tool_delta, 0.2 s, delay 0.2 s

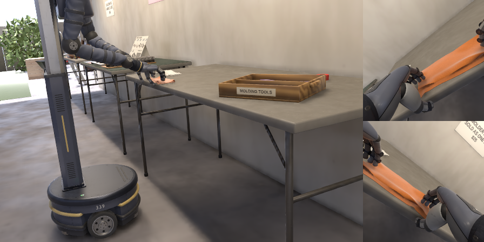R -159 270 2019, 36 91 22, 82 -42 39, 41, tips 15 19 125, 21 75 125, 4 75 126, -13 75 122, -27 77 109. L -234 269 2208, 29 95 10, -86 31 -40, 62, tips 15 -8 124, 21 -85 125, 4 -86 125, -13 -86 122, -27 -89 109. Base. Camera 1086, -2 25 97, 100 8 0

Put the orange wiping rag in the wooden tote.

R500496509501500500501t500500500i500500500m500500500r500499500l500500500 L499503509t500500500i500500500m500500500r500500500l500500500 B500500500
